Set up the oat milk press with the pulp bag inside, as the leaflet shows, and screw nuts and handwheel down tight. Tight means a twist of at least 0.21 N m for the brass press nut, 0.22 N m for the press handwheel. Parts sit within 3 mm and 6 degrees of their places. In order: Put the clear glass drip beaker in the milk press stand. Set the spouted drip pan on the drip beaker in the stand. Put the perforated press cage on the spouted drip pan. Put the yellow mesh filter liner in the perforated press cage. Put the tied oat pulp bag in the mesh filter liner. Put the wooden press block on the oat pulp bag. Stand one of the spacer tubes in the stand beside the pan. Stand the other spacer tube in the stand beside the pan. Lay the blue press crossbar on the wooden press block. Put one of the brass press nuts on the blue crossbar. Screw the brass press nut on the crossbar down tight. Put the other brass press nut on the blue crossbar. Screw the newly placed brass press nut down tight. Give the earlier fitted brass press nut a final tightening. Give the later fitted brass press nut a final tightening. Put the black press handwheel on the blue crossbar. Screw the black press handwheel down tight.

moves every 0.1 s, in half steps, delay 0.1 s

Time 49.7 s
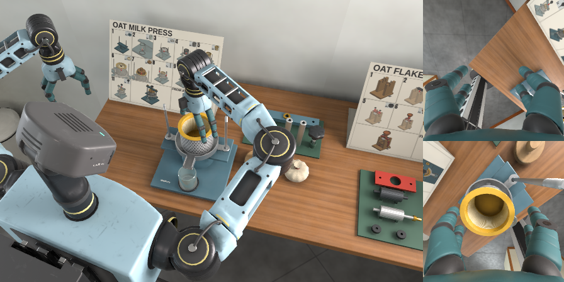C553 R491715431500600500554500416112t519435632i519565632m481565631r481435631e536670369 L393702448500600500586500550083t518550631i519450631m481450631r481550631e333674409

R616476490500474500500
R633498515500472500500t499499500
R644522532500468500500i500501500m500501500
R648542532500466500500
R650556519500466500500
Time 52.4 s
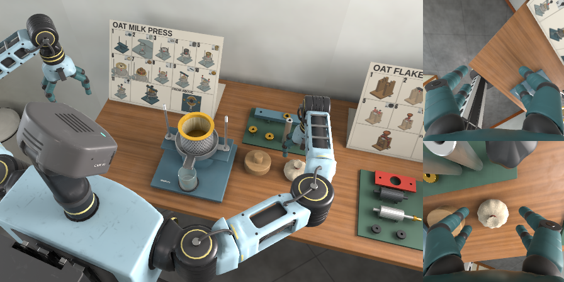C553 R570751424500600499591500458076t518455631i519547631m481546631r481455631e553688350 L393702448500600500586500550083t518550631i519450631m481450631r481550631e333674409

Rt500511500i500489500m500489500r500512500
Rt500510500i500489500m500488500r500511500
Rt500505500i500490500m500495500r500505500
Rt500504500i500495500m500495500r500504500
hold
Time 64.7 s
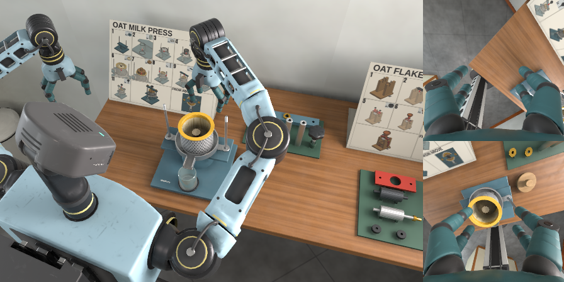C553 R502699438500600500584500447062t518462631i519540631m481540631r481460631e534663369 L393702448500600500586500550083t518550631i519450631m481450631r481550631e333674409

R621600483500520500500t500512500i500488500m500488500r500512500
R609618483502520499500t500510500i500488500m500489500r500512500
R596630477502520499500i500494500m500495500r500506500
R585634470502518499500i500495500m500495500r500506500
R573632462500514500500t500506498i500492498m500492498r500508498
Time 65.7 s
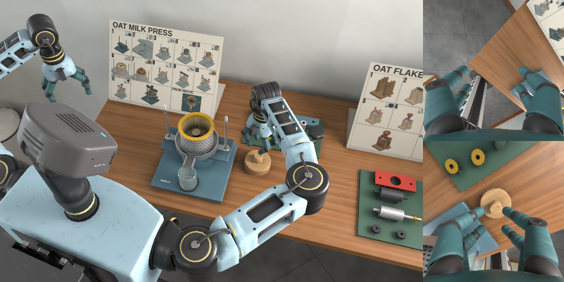C553 R536743429499600500571500430029t518477631i519523631m481523631r481477631e552683353 L393701448500600500586500550083t518550631i519450631m481450631r481550631e333675409

hold
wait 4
R500500500
hold
hold
R499498498
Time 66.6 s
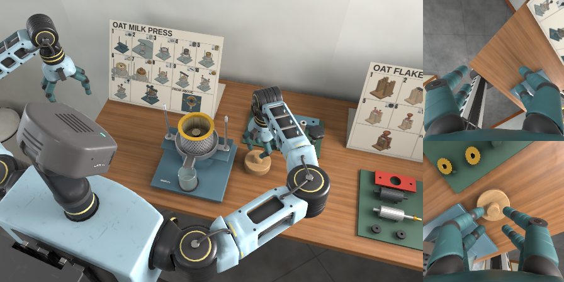C553 R537744428499600500571500430030t518477631i519523631m481523631r481477631e552683353 L393702448500600500586500550083t518550631i519450631m481450631r481550631e333675409

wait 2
R498512497
R498526497
R500546496
R500558496
R500556496502500499500
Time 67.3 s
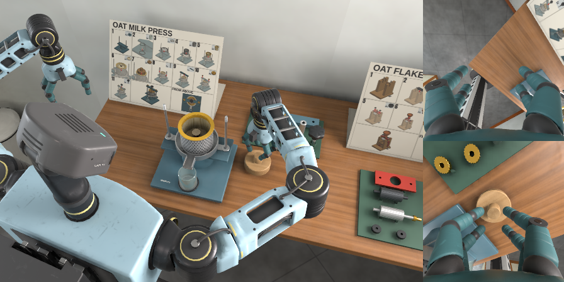C553 R537749428499600500571500430030t518477631i519523631m481523631r481477631e551685354 L393702448500600500586500550083t518550631i519450631m481450631r481550631e333675409

R500548496
R501528497
hold
hold
hold
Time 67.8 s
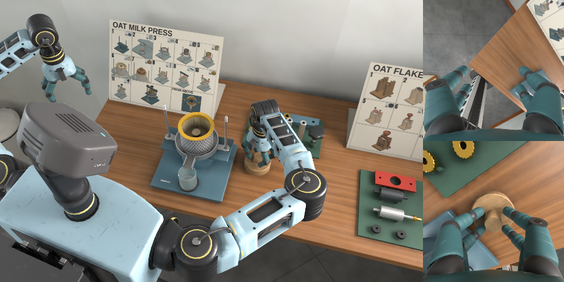C553 R537757428500600500571500430030t518477631i519523631m481523631r481477631e551688354 L393702448500600500586500550083t518550631i519450631m481450631r481550631e333675409

Rt500508500i500492500m500492500r500508500
Rt500515500i500491500m500490500r500509500
Rt500515499i500491500m500490500r500509500
Rt500511499i500490499m500489499r500510499
Rt500510498i500489498m500490498r500511498
Rt500510497m500487496r500510498
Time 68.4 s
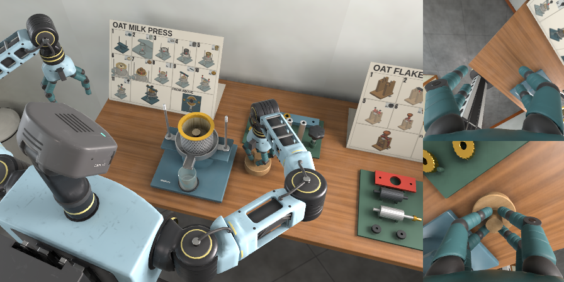C553 R537757428500600500571500430003t518493631i519512631m481513632r481488631e551688354 L393702448500600500586500550083t518550631i519450631m481450631r481550631e333675409

Rt500510496i500492498r500512496
Rt500508495i500488496r500514495
Rt499506495i500486494r500514493
Rt499504495i500486493r500514493
Rt498503495i500486493r500514493
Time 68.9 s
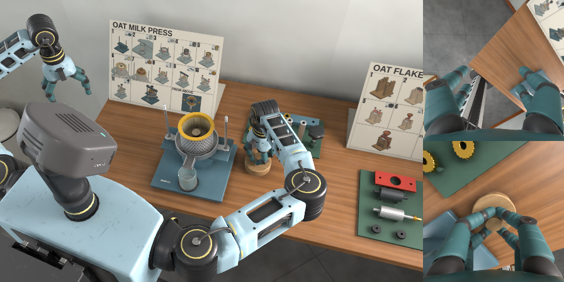C553 R537757428500600500571500430000t519496629i519508631m481511632r481492631e551688354 L393702448500600500586500550083t518550631i519450631m481450631r481550631e333675409

hold
hold
Rt500501503i500496498r500506497
R501492497t500505503i500494498r500509495
R501478497t500509502i500493497r500512494
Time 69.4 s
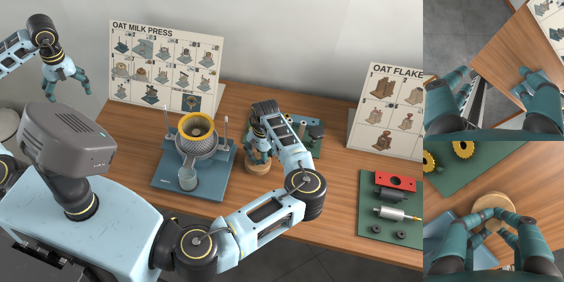C553 R537757428500600500571500430000t519494630i519507630m481510631r481491631e551688354 L393702448500600500586500550083t518550631i519450631m481450631r481550631e333675409

R498448504t499507501i500490496r500514493
R491416512i500486494r500514493
R481386526t497503497r500514493
R469368538
R454360547
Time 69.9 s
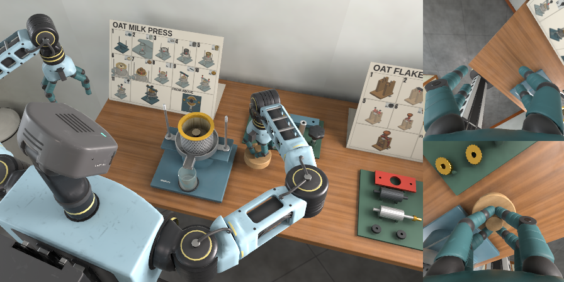C553 R535743431500600501571501430000t519496632i519508631m481510631r481492630e550682356 L393701448500600500586500550083t518550631i519450631m481450631r481550631e333675409

R442362554t500499497i500496497r500504499
R429368557t500499495i500495496r500507497
R418376557t499498495r500510496
R404392549t499502495i500492495r500513494
R394410537t498505498i500491495r500514493
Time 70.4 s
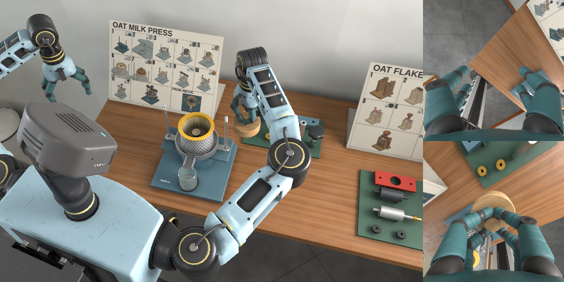C553 R522715443500600500571500430000t519492628i519506629m481509631r481491631e536671369 L393702448500600500586500550083t518550631i519450631m481450631r481550631e333675409

R383438512t498506500i500490496r500514493
R375466483
R376492454i500498500r500505498
R383508435i500496500r500507497
R403516433i500494499r500510495
